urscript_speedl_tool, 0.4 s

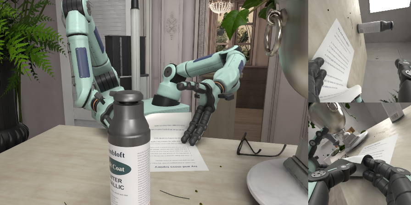R -58 238 759, 74 17 -65, -57 68 -47, 14, tips 0 -18 175, 15 18 177, -15 18 176. L 97 193 710, -63 27 -73, -18 -96 -20, 152, tips 0 92 176, 15 -91 178, -15 -90 178. Camera 294, 0 22 98, 100 0 0

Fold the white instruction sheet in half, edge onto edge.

speedl(in_tool([0.004, 0.007, 0.001, -0.02, 0.02, -0.01]), a=5) # right
rq_move(214) # right
set_thumb([0.000, 0.000, 0.001]) # right
set_index([0.000, 0.001, 0.002]) # right
set_middle([0.000, 0.000, 0.000]) # right
speedl(in_tool([-0.001, 0.000, 0.005, 0.00, 0.01, 0.00]), a=5) # left
rq_move(0) # left
set_thumb([0.000, 0.000, 0.000]) # left
set_index([0.000, 0.000, 0.000]) # left
set_middle([0.000, 0.000, 0.000]) # left
